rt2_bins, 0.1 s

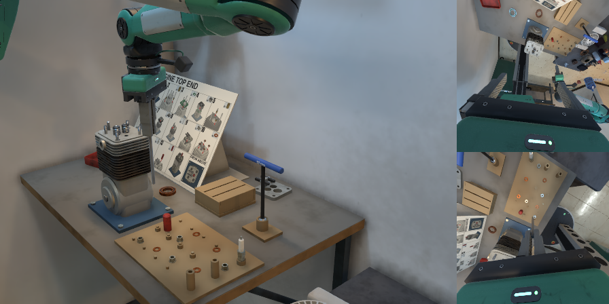R 315 -278 276, 0 0 -100, -93 -38 1, 6. L 604 -61 559, -55 -7 -83, -1 -100 9, 110. Base. Camera -347 -987 610, 74 56 -38, 60 -80 -1

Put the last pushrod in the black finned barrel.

0 136 148 139 128 127 131 239 128 128 128 128 128 128 0 128 128 128
